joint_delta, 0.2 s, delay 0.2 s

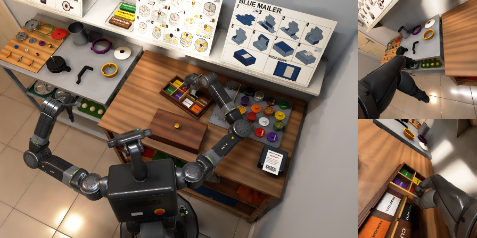R joints 100 55 -72 82 98 -62 -17, 644 -277 66, 7 8 -99, 75 65 11, 0, tips 14 39 124, 23 53 126, 6 54 125, -10 43 56, -22 41 51. L joints 97 58 -30 111 75 -116 38, 480 328 228, 0 0 -100, -100 0 0, 96, tips 15 12 123, 21 -106 124, 4 -106 125, -13 -107 122, -28 -104 102. Torso joints 129. Base. Camera -338 -150 1471, 49 -3 -87, -11 -99 -3

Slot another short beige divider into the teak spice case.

R509487493488490477505500t502515495i498490496m500493497r500499500l500500500 B500500500
